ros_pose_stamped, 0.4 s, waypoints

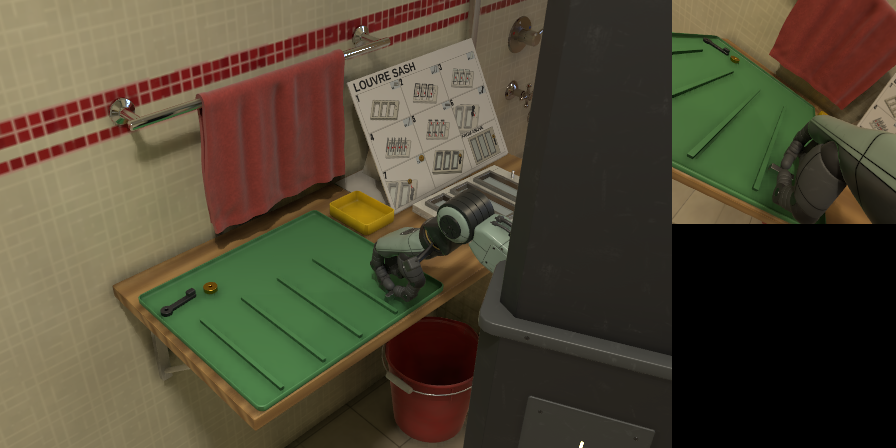R 226 338 15, 2 3 -100, 52 86 3, 0, tips 22 45 129, 25 66 130, 8 53 78, -14 50 70. Base. Camera -752 54 832, 77 32 -55, 38 -93 0
pose: {position: {x: 0.2257, y: 0.3383, z: 0.0150}, orientation: {x: 0.267, y: 0.963, z: 0.015, w: 0.005}}
gripper: {position: 0.0000}
thumb: {thumb_x: 0.0223, thumb_y: 0.0453, thumb_z: 0.1288}
index: {index_x: 0.0254, index_y: 0.0660, index_z: 0.1301}
middle: {middle_x: 0.0084, middle_y: 0.0526, middle_z: 0.0778}
ring: {ring_x: -0.0137, ring_y: 0.0498, ring_z: 0.0704}
base: {forward: 0.0000, left: 0.0000, turn_left: 0.000}

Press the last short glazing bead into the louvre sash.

pose: {position: {x: 0.2250, y: 0.3383, z: 0.0105}, orientation: {x: 0.268, y: 0.963, z: 0.017, w: 0.006}}
thumb: {thumb_x: 0.0233, thumb_y: 0.0513, thumb_z: 0.1258}
index: {index_x: 0.0259, index_y: 0.0623, index_z: 0.1285}
middle: {middle_x: 0.0084, middle_y: 0.0536, middle_z: 0.0765}
ring: {ring_x: -0.0137, ring_y: 0.0511, ring_z: 0.0676}
